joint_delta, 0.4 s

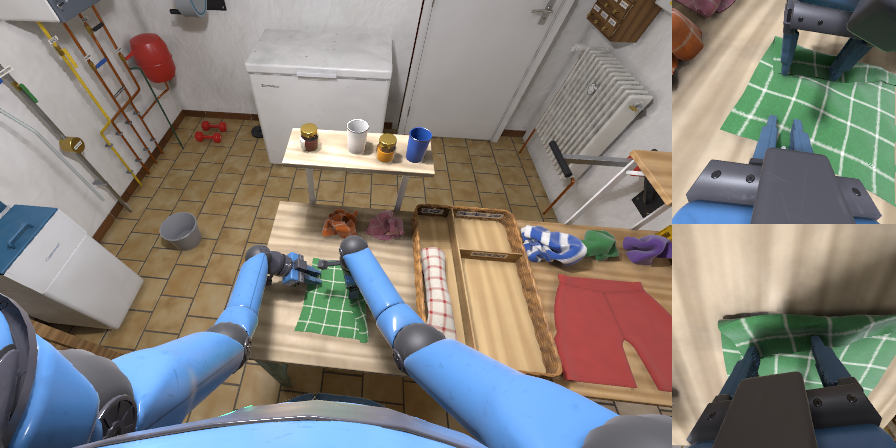R joints -27 24 53 0 -77 102, 509 0 17, 0 0 -100, -97 -26 0, 75. L joints 8 16 53 48 -73 -104, 521 116 20, 13 -70 -71, -98 -17 -1, 22. Torso joints 802. Base. Head 6 54. Camera 102 7 918, 58 6 -81, 10 -99 0

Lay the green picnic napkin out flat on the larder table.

R500503489500508500500 L499501496499502499500 B500500500
